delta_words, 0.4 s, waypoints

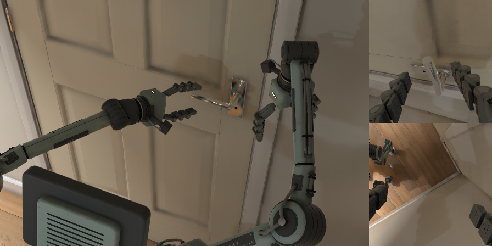R 243 1052 875, 0 100 0, 92 0 39, 116. L 36 1172 1078, 77 35 53, 16 -92 37, 64. Camera 2200, 1 76 65, 100 -1 0

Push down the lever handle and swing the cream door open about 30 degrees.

R near 1 L right 30 down 14 away 20 ccw 1 close 45
